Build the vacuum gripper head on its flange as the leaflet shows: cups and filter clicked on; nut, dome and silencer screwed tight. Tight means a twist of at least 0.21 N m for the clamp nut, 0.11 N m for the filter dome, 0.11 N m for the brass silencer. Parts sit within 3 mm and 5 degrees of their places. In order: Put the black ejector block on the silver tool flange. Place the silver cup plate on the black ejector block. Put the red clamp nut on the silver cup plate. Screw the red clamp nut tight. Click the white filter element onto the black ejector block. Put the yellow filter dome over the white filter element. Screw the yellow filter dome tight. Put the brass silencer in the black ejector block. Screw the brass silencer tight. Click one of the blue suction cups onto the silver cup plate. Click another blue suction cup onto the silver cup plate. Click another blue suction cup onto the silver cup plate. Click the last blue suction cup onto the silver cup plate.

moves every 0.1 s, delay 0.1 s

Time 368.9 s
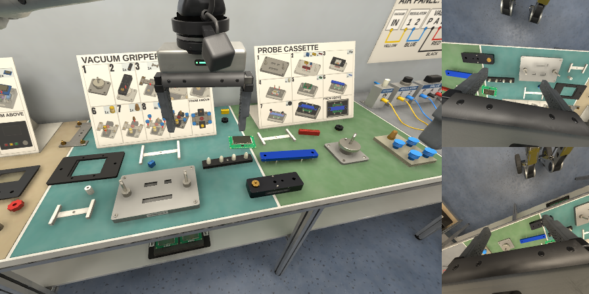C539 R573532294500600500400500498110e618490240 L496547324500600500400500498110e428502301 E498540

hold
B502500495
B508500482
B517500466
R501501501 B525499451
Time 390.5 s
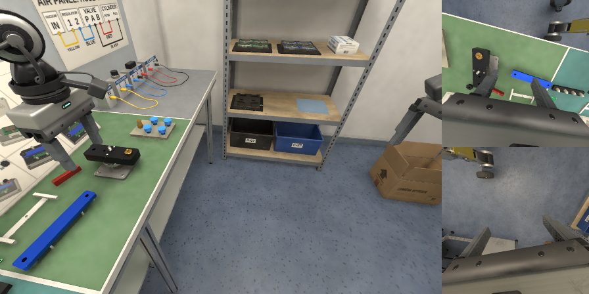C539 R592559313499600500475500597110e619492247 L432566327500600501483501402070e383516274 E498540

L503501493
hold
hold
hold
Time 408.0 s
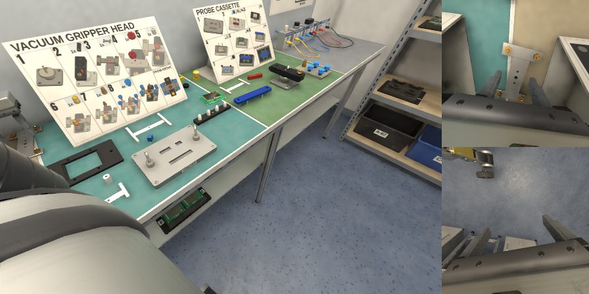C545 R621558241500600500540500592110e602490172 L353597361500600500417500444058e389535298 E536546

hold
L500499500
L500498500
L500497500
L500497500
hold
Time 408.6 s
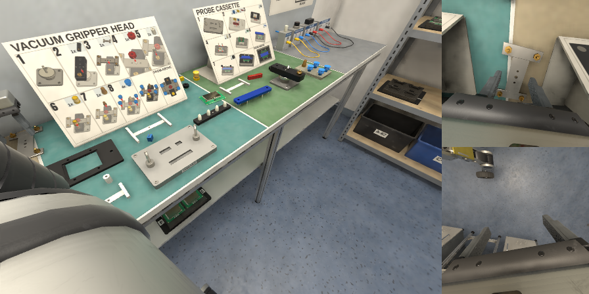C545 R621558241500600500540500592110e602490172 L353597361500600500417500444058e389534298 E536546

hold
hold
L500500499500500500493
L499501499
L499502499
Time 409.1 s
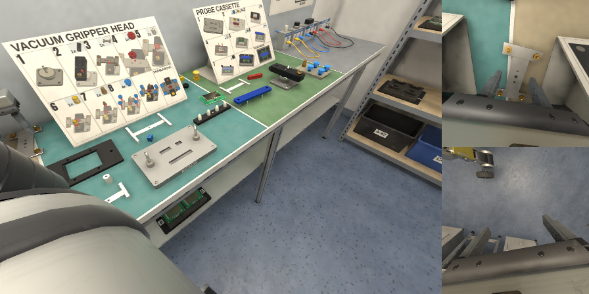C545 R621558241500600500540500592110e602490172 L353596361500600500417500444052e389534298 E536546

hold
hold
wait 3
L500500500500500500460
L500500500500500500460
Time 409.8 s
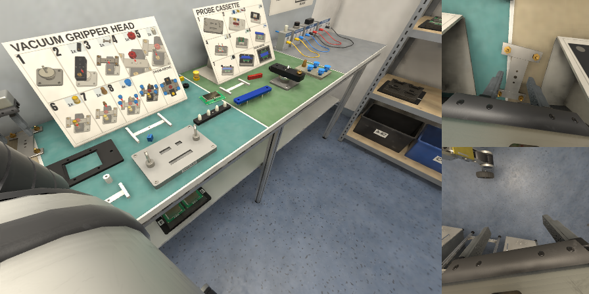C545 R621558241500600500540500592110e602490172 L353597360500600500417500444051e389534298 E536546

L500500500500501500463
hold
hold
hold
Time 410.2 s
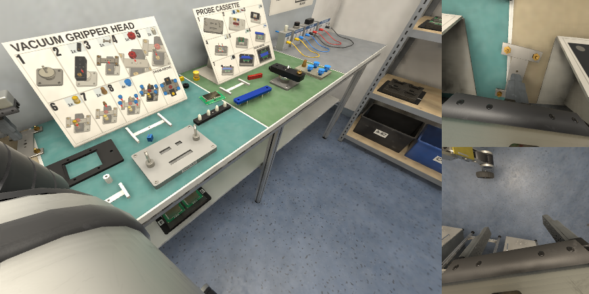C545 R621558241500600500540500592110e602490172 L353597360500600500416500445000e389534298 E536546

L500500500500499500540
L500500500500499500540
L500500500500500500540
L500500500500500500520
hold
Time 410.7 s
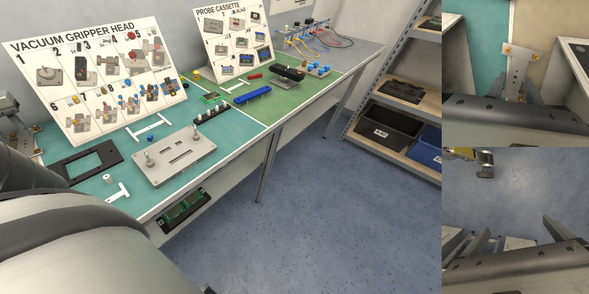C545 R621558241500600500540500592110e602490172 L353597360500600500417500444040e389534298 E536546

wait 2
L500499500
hold
L499498499
L499498499
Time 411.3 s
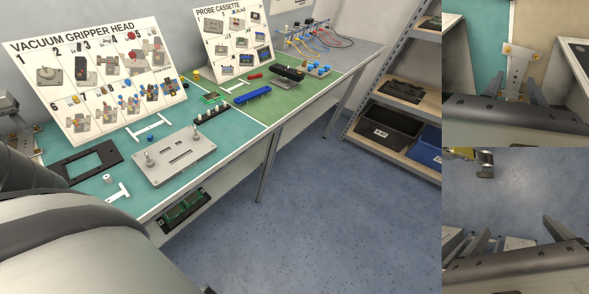C545 R621558241500600500540500592110e602490172 L353596360500600500417500444050e389534298 E536546

L500498500
hold
hold
hold
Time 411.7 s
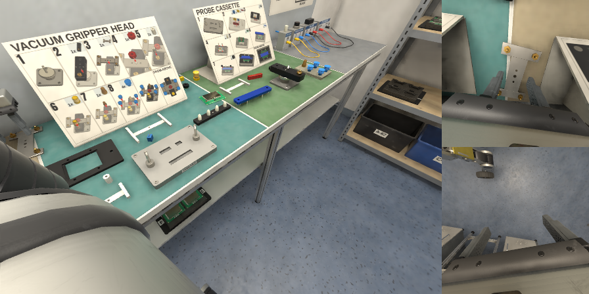C545 R621558241500600500540500592110e602490172 L353596360500600500417500444050e389534298 E536546

L500501500
L500502500
L500503500e500495501
L501505500499501501500
L500506500
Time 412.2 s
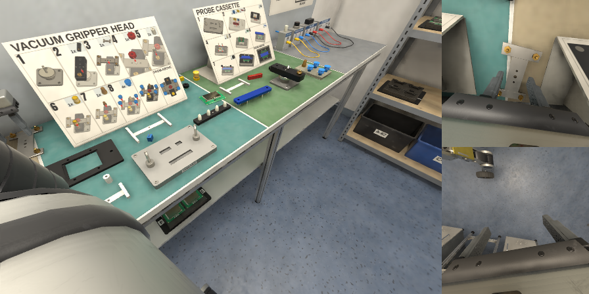C545 R621558241500600500540500592110e602490172 L353596360500600500417500444050e389533298 E536546

L501506500500500500500
L500505500e500505500
L500505500e501509498
L500505500e500509501
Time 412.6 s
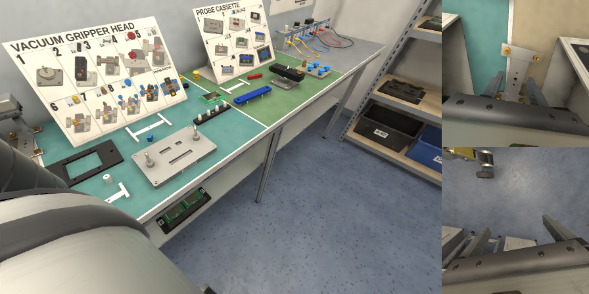C545 R621558241500600500540500592110e602490172 L353599360499600500417499445050e389534298 E536546

L500505500e501505499
L500505500e501505500
L500505500e501506500
L500506499e500507501
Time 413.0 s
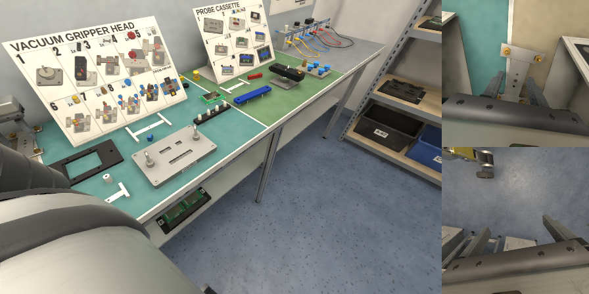C545 R621558241500600500540500592110e602490172 L353601360499600500417499445050e389537299 E536546

L501506499500499500500e500508500
L501505500
hold
L500501500
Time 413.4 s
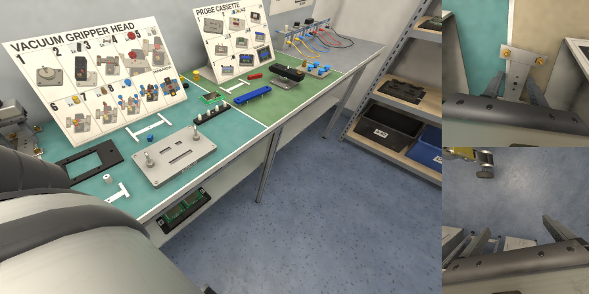C545 R621558241500600500540500592110e602490172 L353604360500600500417500444050e390540298 E536546

hold
hold
L500500500500500500460
L500500500500500500460
L500500500500500500467
